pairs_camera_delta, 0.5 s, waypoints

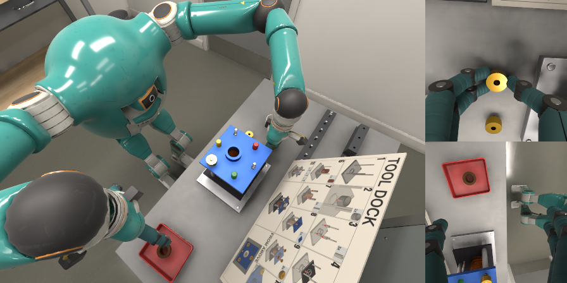R -150 150 393, -6 37 93, -78 -59 18, 126, tips 0 -75 146, 12 74 146, -12 74 147. L 201 19 672, 6 46 88, -61 72 -33, 20, tips 0 21 145, 12 -16 146, -12 -15 147. Base. Camera 634, -6 -47 -88

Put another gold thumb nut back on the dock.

R: position x=+0 y=+0 z=+0 thumb thumb_x=+0 thumb_y=+1 thumb_z=+0 index index_x=+0 index_y=+0 index_z=+0 middle middle_x=+0 middle_y=+0 middle_z=+0 | L: position x=-1 y=-10 z=-19 grip=-18 thumb thumb_x=+0 thumb_y=-19 thumb_z=-7 index index_x=+0 index_y=+14 index_z=-5 middle middle_x=+0 middle_y=+12 middle_z=-5 | base forward=+0 left=+0 turn_left=+0.0
